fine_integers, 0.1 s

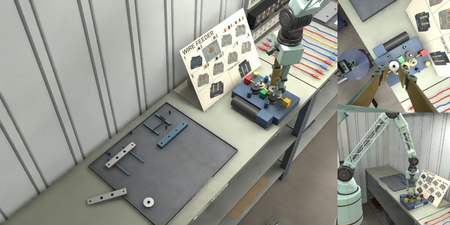R 612 -199 922, 0 3 -100, 79 -62 -1, 38. Base. Camera 122 929 2099, 46 -46 -76, -73 -69 -3
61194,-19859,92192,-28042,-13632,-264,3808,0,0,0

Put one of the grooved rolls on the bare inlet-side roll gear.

60611,-23391,91892,-27831,-14596,47,2843,-4,0,1
